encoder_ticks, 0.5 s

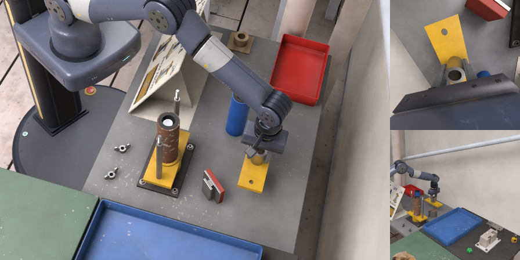R joints -12 69 40 0 71 -108, 684 130 838, -1 0 -100, -87 -49 1, 38. Torso joints 490. Base. Camera 1044 -571 2080, -36 42 -83, 70 72 6
1915,2836,2502,2049,2858,821,38,490,0,0,2048

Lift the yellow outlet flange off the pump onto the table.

1916,2899,2500,2048,2796,820,28,491,0,0,2048
